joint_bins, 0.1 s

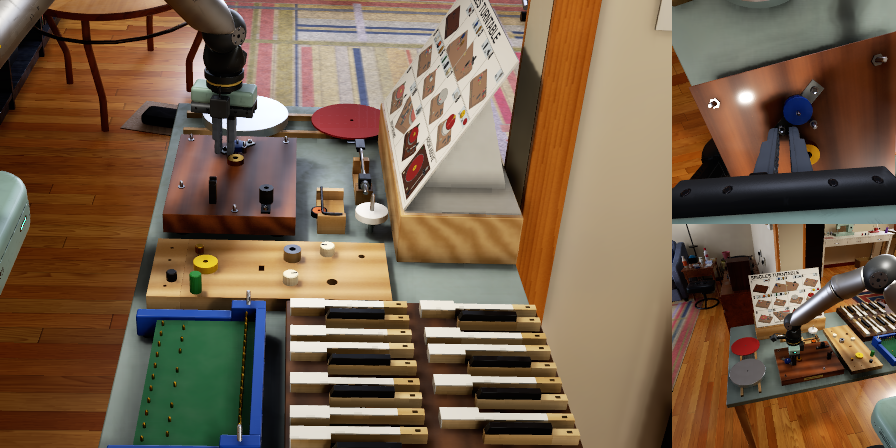R joints -45 45 1 91 -1 45 -34, 438 411 824, 0 0 -100, 99 -17 0, 11. Torso joints 485. Base. Camera 542 -1275 1673, 5 86 -51, 100 -4 5

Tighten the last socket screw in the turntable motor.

120 128 118 129 138 128 166 0 128 128 128 128
